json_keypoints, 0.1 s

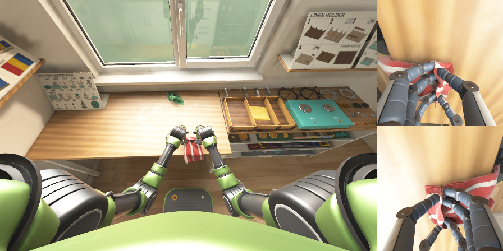R 502 -63 804, -2 14 -99, -100 -3 2, 5, tips 0 -9 143, 12 16 145, -12 10 147. L 502 27 804, -2 -14 -99, 100 -1 -2, 1, tips 0 3 144, 12 -19 145, -12 -10 148. Base. Head 0 58. Camera 101 0 1651, 53 0 -85, 0 -100 0
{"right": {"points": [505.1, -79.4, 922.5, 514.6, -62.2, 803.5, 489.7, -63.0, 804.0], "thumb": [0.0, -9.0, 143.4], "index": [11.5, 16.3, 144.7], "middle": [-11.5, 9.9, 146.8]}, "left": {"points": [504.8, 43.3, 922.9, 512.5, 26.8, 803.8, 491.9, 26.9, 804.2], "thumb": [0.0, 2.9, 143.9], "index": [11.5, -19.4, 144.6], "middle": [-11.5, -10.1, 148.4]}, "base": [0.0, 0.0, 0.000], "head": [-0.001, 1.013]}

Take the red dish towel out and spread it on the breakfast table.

{"right": {"points": [503.6, -78.6, 916.6, 513.2, -61.6, 797.8, 493.2, -62.3, 797.8], "thumb": [0.0, -2.6, 140.7], "index": [11.5, 13.3, 143.8], "middle": [-11.5, 1.8, 143.2]}, "left": {"points": [502.5, 43.2, 916.9, 513.0, 26.7, 798.1, 493.0, 26.8, 798.0], "thumb": [0.0, -4.6, 140.5], "middle": [-11.5, 4.1, 142.3]}, "base": [0.0, -0.2, 0.000]}
